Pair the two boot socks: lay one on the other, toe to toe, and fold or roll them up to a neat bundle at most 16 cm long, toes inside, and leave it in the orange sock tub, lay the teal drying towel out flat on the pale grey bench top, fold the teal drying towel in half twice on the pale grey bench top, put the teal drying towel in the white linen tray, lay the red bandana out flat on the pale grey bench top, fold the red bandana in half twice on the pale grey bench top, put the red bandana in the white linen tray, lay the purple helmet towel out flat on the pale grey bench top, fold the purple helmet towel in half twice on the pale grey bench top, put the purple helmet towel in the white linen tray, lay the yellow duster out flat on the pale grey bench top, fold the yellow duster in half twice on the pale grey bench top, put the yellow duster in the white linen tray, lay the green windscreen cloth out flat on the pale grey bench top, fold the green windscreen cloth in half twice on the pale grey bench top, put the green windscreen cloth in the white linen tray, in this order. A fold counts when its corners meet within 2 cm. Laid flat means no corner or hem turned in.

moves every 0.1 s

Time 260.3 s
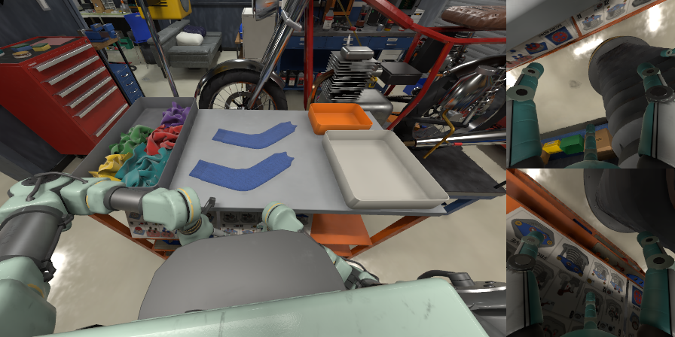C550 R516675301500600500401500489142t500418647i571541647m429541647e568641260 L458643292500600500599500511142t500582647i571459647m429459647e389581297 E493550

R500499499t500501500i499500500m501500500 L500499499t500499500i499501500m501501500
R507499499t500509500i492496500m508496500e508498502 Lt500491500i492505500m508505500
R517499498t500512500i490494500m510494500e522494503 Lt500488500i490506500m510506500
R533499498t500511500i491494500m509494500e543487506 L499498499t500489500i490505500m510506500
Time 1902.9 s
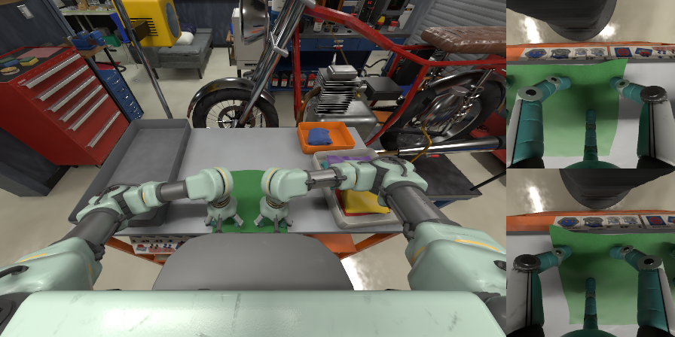C552 R514650307499600500414499551066t500459646i534521647m464521646e584590311 L474650308500600500413500451066t500541647i536479646m464480646e406606299 E500552

R501502485i504500500 L500500483
R502502487500498499500 L500500485500499500500
R501502490i504500501 L500500489
hold
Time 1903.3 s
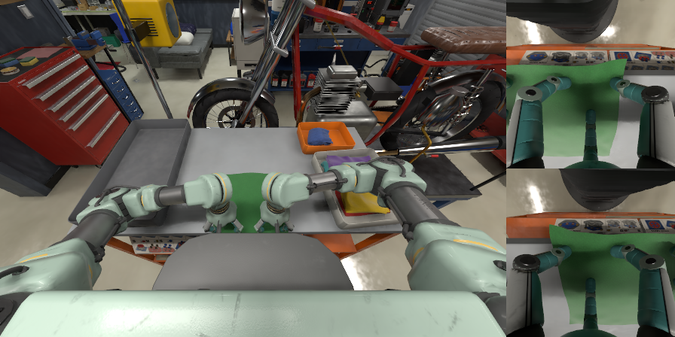C552 R515650304499600501413499549067t500459646i536521646m464521646e584590311 L474650304501600501413501450067t500541646i536479646m464480646e405607298 E500552

Lt500500501
Ri503499501
Li502500501
Rt500499501 Lt500501500
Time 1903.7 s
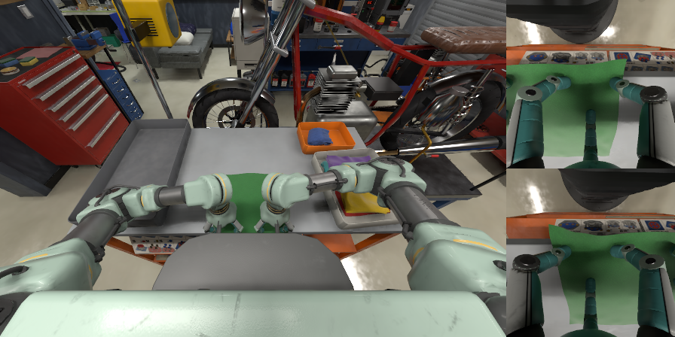C552 R515650303499600501413499549067t500459646i536521646m464521646e584590311 L473650304500600500414500450067t500541647i536479647m464479646e405607298 E500552

Li501500501
Rt500497501i504501501m499501501 Lt500503500i502499501m499499501
R502496498500499501500t500487500i512506500m491505500 L499494499500500499500t500512500i511494500m492495500
R504487499500498504500t500484500i515507501m490506500 L497486501500500497500t500515500i514493500m491494500
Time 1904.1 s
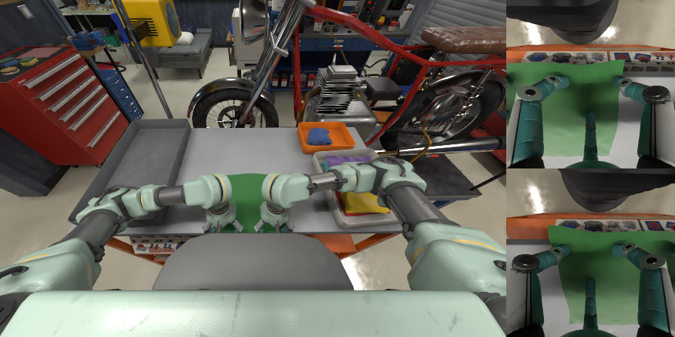C552 R515649303499600500413499549078t500452647i542523647m461523647e584590311 L473650303501600500413501450078t500548647i541477647m461477647e405606298 E500552

R508479500500497509500t500485499i514508500m489506500 L493478501501500492500t500509500i513493500m491494500
R513473501500496514500t500497500i503503500m495503500 L489473500501501486500t500502500i503498500m496497500
R518473499500496519500t500503500i497500499m499501500 L483474496501502481500i498500500m498499500e460508463
R523477498500497521500i495498500 L479478494500503479500e456513450
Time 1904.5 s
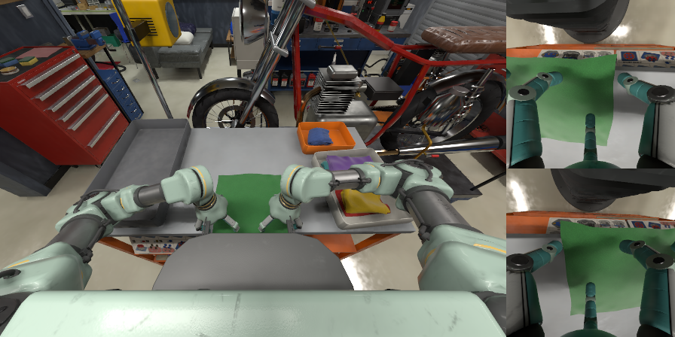C552 R518642303483599500412485545093t500446647i548527647m454527647e595588306 L470642303517599500414515451091t500553647i547473647m455473647e397605293 E500552

R526481496500498522500t500503500m501499500 L477482493501504478500t500499500
R527485495499498523500i498499500 L476486492501504478500
R526489493500498523500 L477489492501504477500
R524492492500497523500 L479493492501504477500
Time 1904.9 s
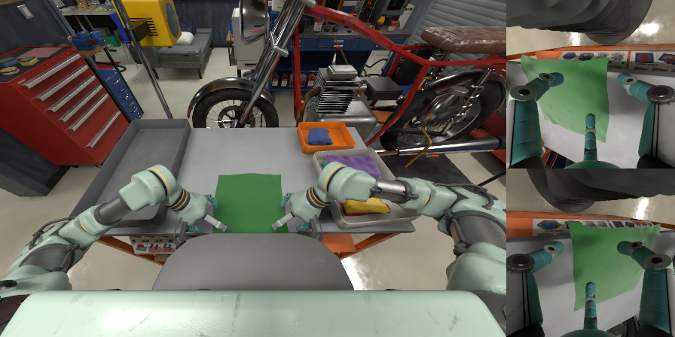C552 R526637302459591498418464544089t500447647i545526647m454526647e615589289 L463637301541591499419536454090t500553647i546473647m454473647e383609274 E500552

R519495490503496522500 L482495492504505478500
R515497489507495520500 L485497491508506481500e483508438
R511499486511494518500 L488498489512507483500
R509499484513493517500 L491499486514507484500
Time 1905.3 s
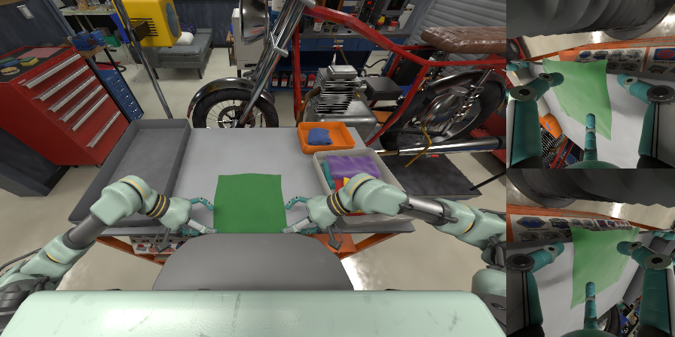C552 R531636299440580502426444536089t500448647i545526647m454526647e628588270 L459636299560580503426556463090t500553647i546473647m454473647e375611254 E500552

R508499483514492516500 L492499484516507484500
R507500483515492516500 L494499484516507484500
R506500484515492517500 L494500485516507484500
R506500486515493517500 L494501487515507485500
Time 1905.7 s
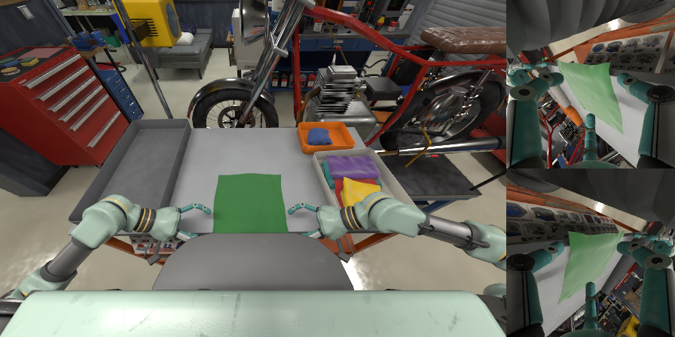C552 R532636294426567507435426519089t500448647i545526647m454526647e634584256 L457636295574567510436574480090t500553647i546473647m454473647e375613234 E500552

R506506489513497516500 L494506489514503485500e520515448
R506514493511504514500 L494515492511497486500e529519447
R503526495508510512500 L496526495508491488500e541525445
R500535497505514511500 L499536497505486490500
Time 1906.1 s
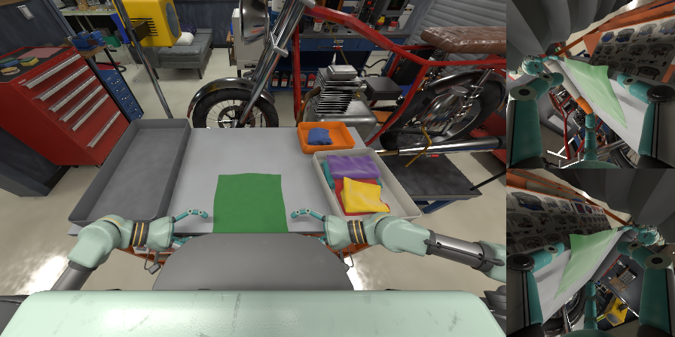C552 R534640292418555516447416511089t500448647i545526647m454526647e637582248 L456639293582554518447584488090t500553647i546473647m454473647e383618217 E500552

R495536500503514509500 L504537500503486492500
R493530503502511506500 L508532502502489494500
R493519504502507503500 L508520503501493497500
hold
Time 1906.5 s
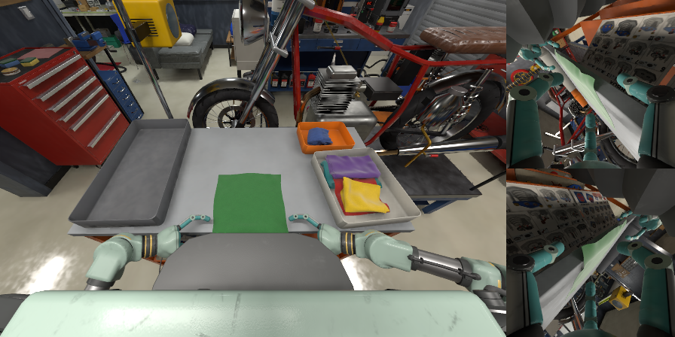C552 R531650293416547529456412515089t500448647i545526647m454526647e634590244 L458650294583547531456588484090t500553647i546473647m454473647e396625207 E500552

R498503501
hold
hold
R494501501 L505502501
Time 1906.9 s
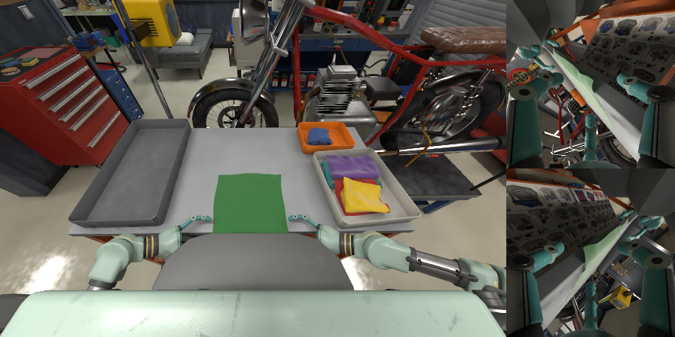C552 R531651294416547529456412515089t500448647i545526647m454526647e633592244 L458650294582547531456588484090t500553647i546473647m454473647e398626206 E500552

R489503503 L511504504
R484504506 L517505507
R482503507 L519504508e517513510
R481501508 L520502507
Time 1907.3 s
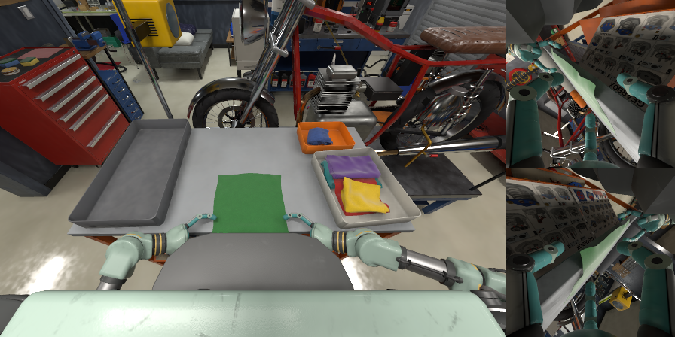C552 R526652296416546529456411515089t500448647i545526647m454526647e630597244 L463652296583547531456588484090t500553647i546473647m454473647e401629208 E500552

R481500506 L519501506
R486500504 L514500504
L508499502
hold
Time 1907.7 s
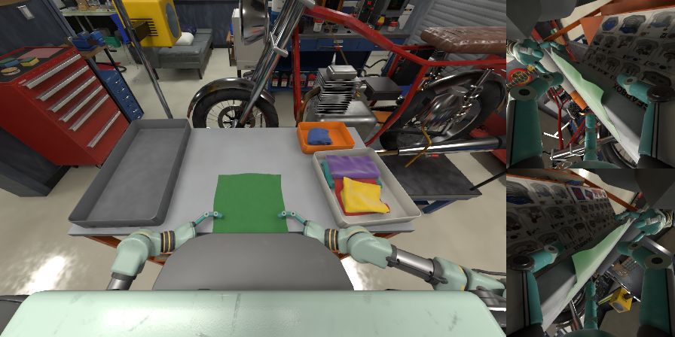C552 R522653297416547529456412515089t500448647i545526647m454526647e627603243 L468653298583547531456588484090t500553647i546473647m454473647e405632210 E500552

R499499499
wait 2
R498497498 L500497498
R497495498 L500495497
R496492497 L501492496
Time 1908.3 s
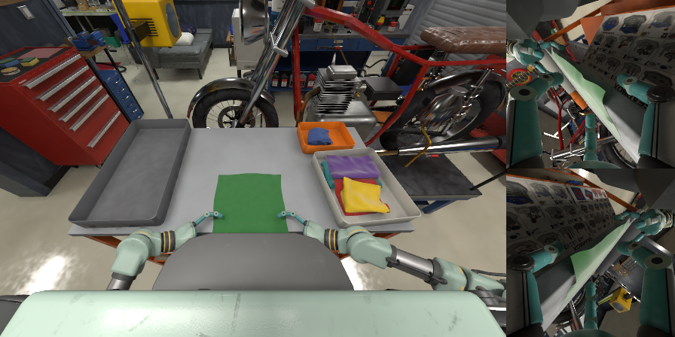C552 R522652297417547529456412515089t500448647i545526647m454526647e626604243 L468652298583547531456588484090t500553647i546473647m454473647e405631210 E500552

R497490496 L502490495
R497487495 L502488494
R498487496 L502487495
R498488497 L501488496
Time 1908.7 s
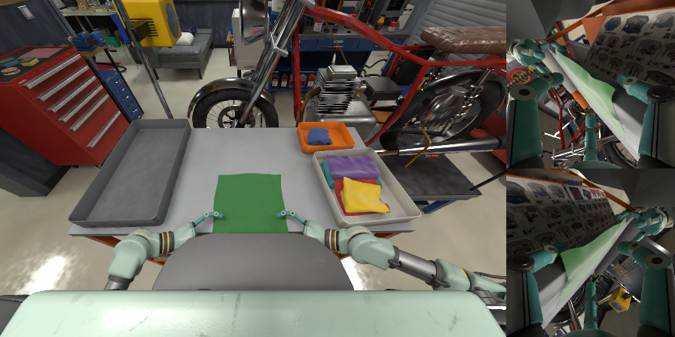C552 R521649296417547529456412515089t500448647i545526647m454526647e627604242 L469649296582547531456588484090t500553647i546473647m454473647e404631210 E500552

R499491498 L501490497
hold
hold
L500498499
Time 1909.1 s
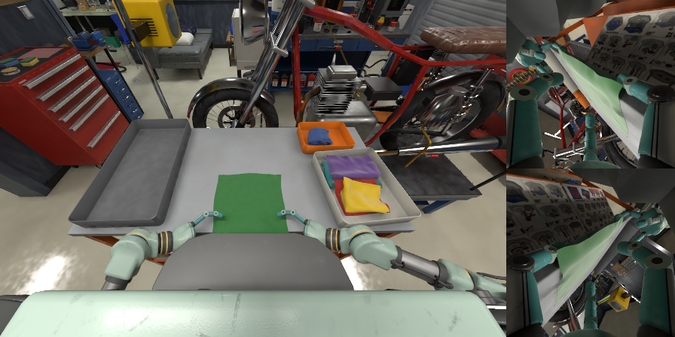C552 R521647296417547529456412515089t500448647i545526647m454526647e627603242 L469647296582547531456588484090t500553647i546473647m454473647e403630210 E500552

R499499499
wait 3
R502501498t500504500i496498500m504498500 L497501499t500496500i497502500m503502500
R505503497t500511500i490494500m510494500 L495503498t500488500i491505500m510506500
R507506496t500511500i490494500m510494500 L493506497i490506500m510506500
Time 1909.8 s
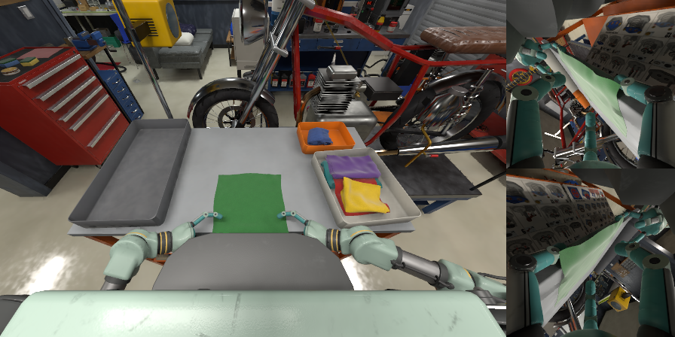C552 R521648296416547529456412515081t500452647i542524647m458524647e627603242 L469647296582547531456588484083t500548647i543475647m457475647e403630210 E500552

R507506496t500512500i490494500m510494500 L493506496t500488500i490506500m510506500e502499494
R505504497t500512500i489494500m511494500 L494505497t500488500i489506500m510506500
Rt500503499i497498499m503498499 Lt500498499i498501499m502501499
Rt500508498i490494497m510494497 Lt500494498i492505497m508504498
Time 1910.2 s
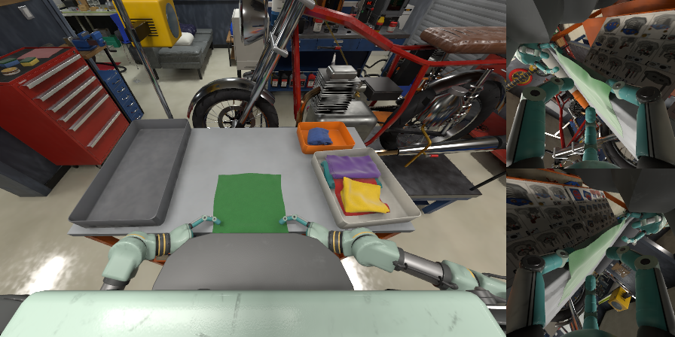C552 R523649295416547529456412515055t500465646i531517646m469517646e628601242 L467649295583547531456588484057t500535646i532481647m468482646e403630208 E500552

Rt500501500i499500500m502499500 Lt500497500i496502500m503502500
Rt500507499i492496499m508496499 Li496502500
Rt500501501i500500501m500500501 Lt500501501i500500501m500500501
Rt500503499i496498499m504498499 Lt500494499i492505498m508505498
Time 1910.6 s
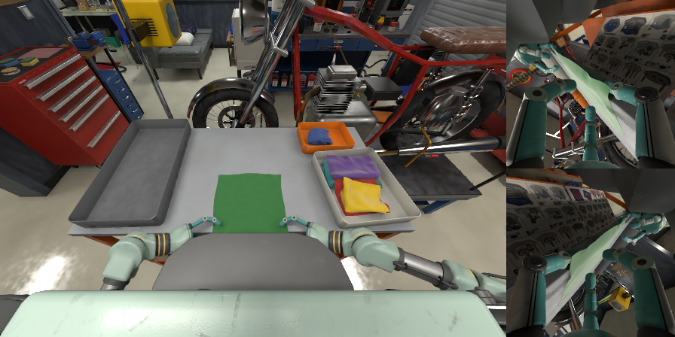C552 R523649295417547529456412515043t500470646i525515646m475514646e628601242 L467649295582547531456588484050t500532647i528484646m471483647e403630208 E500552

R502501499t500507498i491495497m509495497 L498500498t500498500i499501500m501501500
R504503498t500504501i497498501m503498501 L496503497t500490500i493504500m507504500
R505503498t500509502i493496502m507496502 L495503497t500494501
Rt500500501i499500501m501500501 Lt500494498i492505497m508505497
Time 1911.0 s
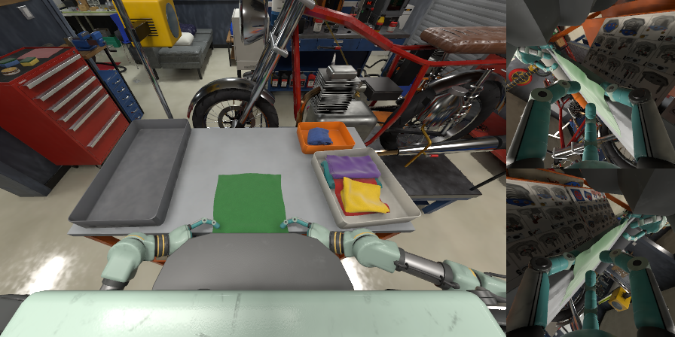C552 R524650294416547529456412515030t500477647i520511647m480511647e629600242 L466650295582547531456588484033t500523647i522487646m478487646e403629207 E500552

Rt500501500i500500501m500500501 Lt500496500i497502500m503502500
Rt500503499i498499499m502499499 Lt500496500i497501501m503502501
Rt500510497i491494496m509495496 Li499500502m501500502
Rt500504500i497498500m503498500 Li497501501m503501501
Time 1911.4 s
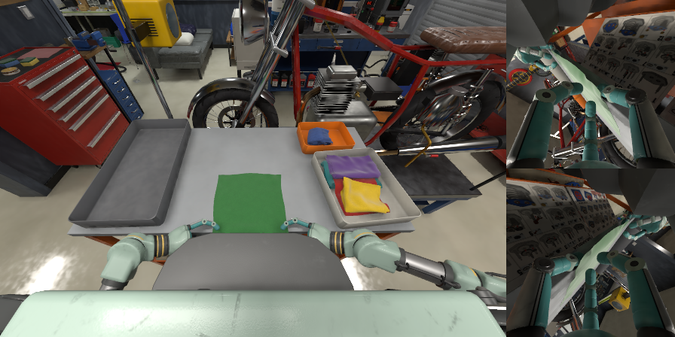C552 R525651294416547529456412515019t500482645i515508644m485509644e629599242 L465650295582547531456588484026t500519646i518489647m481489647e403629207 E500552

Rt500503499i495497498m505497498 Lt500495498i494504497m506503497
Rt500506497i491495496m509495496 Lt500489495i487508493m514508493
Rt500512494i484491491m516491491 Lt500501500i500500501m500501500
Rt500499501i501501501m499501501 Li504498502m497498502
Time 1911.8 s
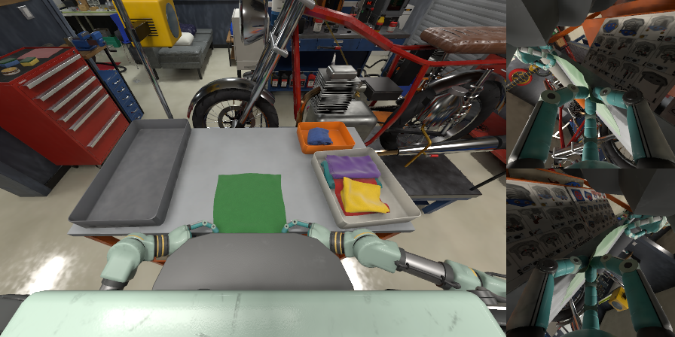C552 R525651294417547529456412515000t500489642i506503641m494504641e629599242 L465650295582547531456588484012t500514644i512493644m488493644e403629207 E500552

Rt500493504i510506505m490506505 Lt500507503
Rt500491505i513507507m488507507 Li503498501
Rt500495502i507504503m493504503
Rt500499501i502501501m498501501
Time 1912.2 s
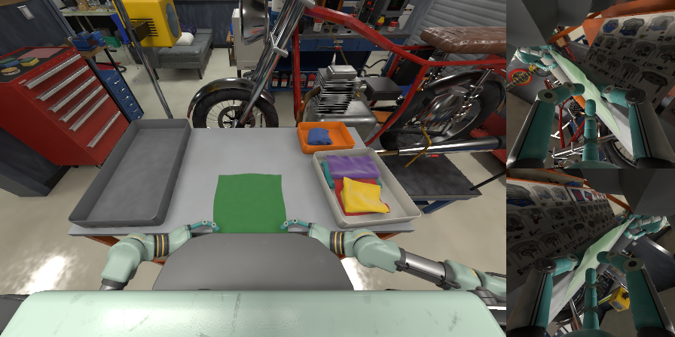C552 R525651294417547529456412515023t500481647i517510647m483510647e629599242 L465650295582547531456588484022t500519646i516490646m484491646e403629207 E500552

hold
Rt500504500i497498500m503498500 L499500499t500497500i498501500m502501500
R501500499t500506500i496498500m504497500 L498501499t500495500i496502500m503502500
R502502499t500506500i496498500m504497500 L496502499
Rt500506500i495497500m505497500 L496501499t500495500i496502500m503502500
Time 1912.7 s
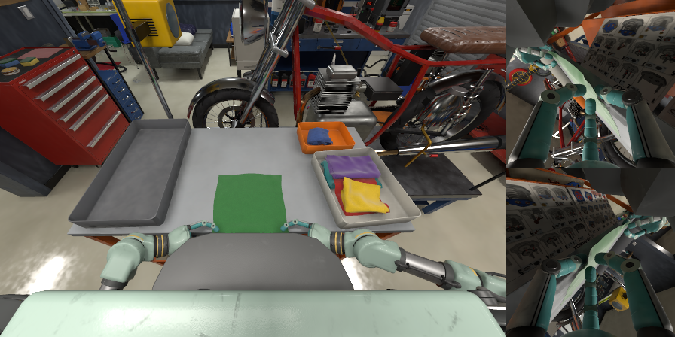C552 R525651294417547529456412515013t500487647i513508647m487507647e629599242 L465651295583547531456588484015t500515646i513492646m487492646e403629207 E500552

R501501499t500506500i496497500m505497500 Lt500495500i496502500m503502500
Rt500506500i495497500m505497500 Lt500495500i496502500m503502500
Rt500506500i495497500m505497500 Lt500495500i496503500m503502500
Rt500506500i495497500m505497500 Lt500495500i496503500m504502500
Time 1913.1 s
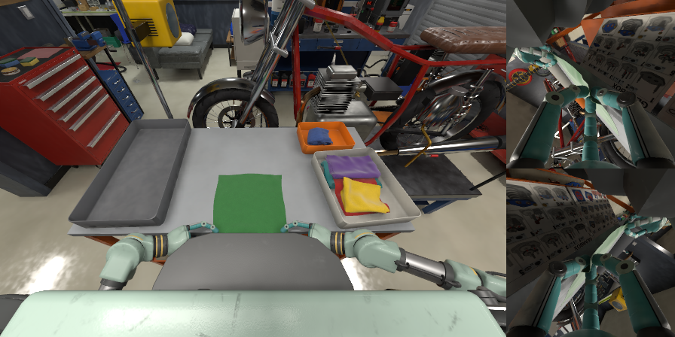C552 R525651294416547529456412515003t500492648i509505647m491506648e630599242 L464651295583547531456588484005t500509647i509495647m490494646e402629207 E500552

R500499499t500507499i495497499m506496499 Lt500495500i496503500
Rt500508498i494496499m507495498 Lt500495500i495503500m504502500
Rt500504498i493496499m503497498 Lt500494499i494504499m505503500
Rt500506497i496497498m505496497 Lt500498499i495503499
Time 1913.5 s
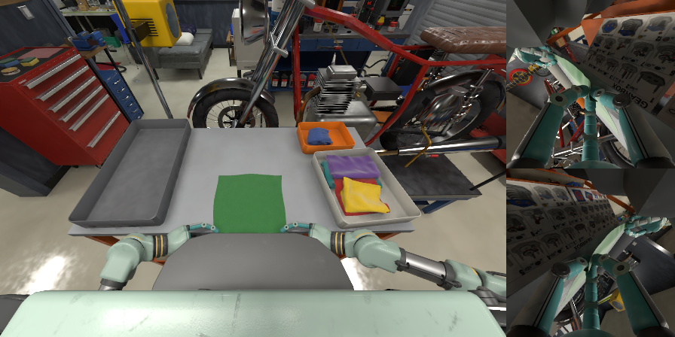C552 R525651294416547529456412515002t500493649i508504649m491506649e630599242 L464651294582547531456588484003t500507648i509495649m491494648e402629207 E500552

Rt500512494i489494493m513492493 Li497502498m507504499
Rt500518491i483490488m519488488 Lt500492496i490506494m508505495
Rt500521488i478487484m524485484 Lt500486493i483510489m515509490
Lt500481490i477513484m520512484
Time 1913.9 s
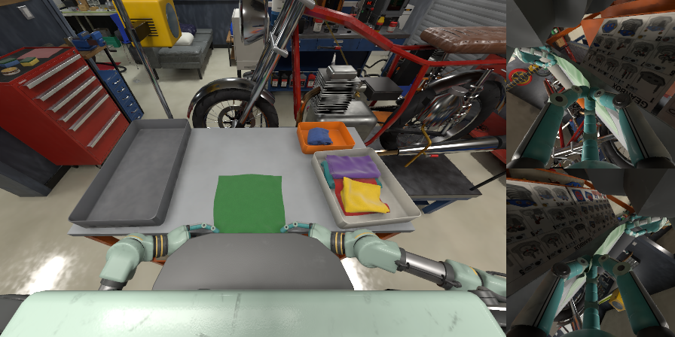C552 R525651294416547529456412515000t500494649i507505648m492506649e630599242 L464651295582547531456588484000t500506647i507495648m492494648e402629207 E500552

Rm523485484 Lm520513485
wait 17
R499499499499500500500 L499499499
R499497499496500501500 L499497499497500499500
R499494500492499502500 L499494500492501498500
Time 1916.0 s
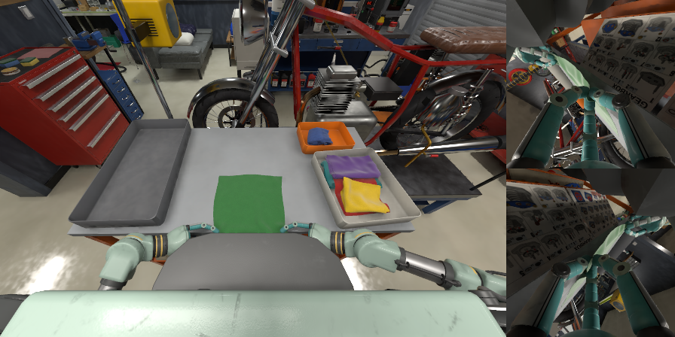C552 R525651294416547528457412517000t500494649i507505648m492506649e630599243 L464650294583547531456588483000t500505647i507494648m492494648e402629207 E500552

R500491502486498502500 L499490502486502497500
R501488505482497503500 L499488504482503496500
R501486506479497503500e502490522 L499486506479503495500
R500484506478497504500 L499485506478503495500
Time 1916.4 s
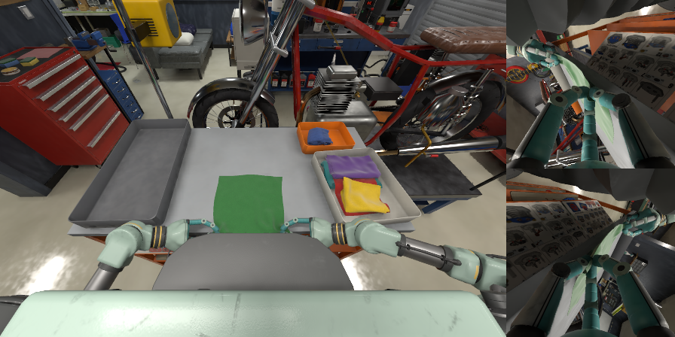C552 R526648295414548516459415533000t500494649i507505648m492506649e631595249 L464647296586548519459585466000t500505647i507494648m492493648e393626216 E500552

R499484505477497504500 L499485506477503495500e474489541
R499484506477498505500 L499486506478502495500
R499485507478500506500 L499486507478500494500
R498485508479503506500 L499486509479497493500
